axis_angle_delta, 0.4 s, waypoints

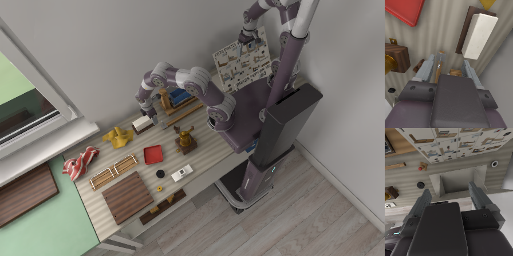R 352 -218 350, 0 0 -100, 0 -100 0, 94. L 429 411 129, -1 -1 -100, 100 2 -1, 68. Base. Camera -404 583 1345, 45 -23 -86, -56 -82 -7

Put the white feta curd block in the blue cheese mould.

left position: 7.2 4.9 -4.0; rotation: 0.68 -0.73 0.01 0.7
base: 0.0 0.0 0.0
